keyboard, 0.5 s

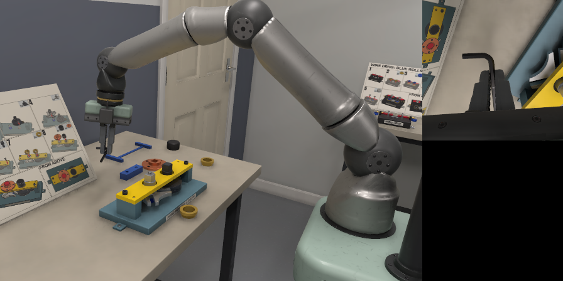R -247 364 910, -6 99 -10, 100 7 6, 6. Camera 1360, 3 33 94, 100 -8 0

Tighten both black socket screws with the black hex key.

> a5 f66 w2 x6
